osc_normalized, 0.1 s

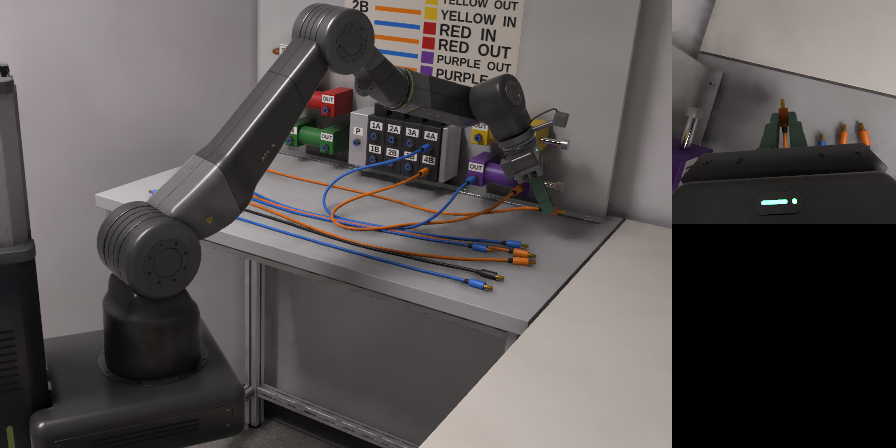R 811 37 67, 39 -31 -87, -61 -79 0, 12. Base. Camera -150 -1106 565, 39 85 -36, 91 -41 4

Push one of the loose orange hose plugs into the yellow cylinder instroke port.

[-0.023, 0.019, 0.038, -0.002, -0.001, 0.116, 0.99, 0.000, 0.000, 0.000]
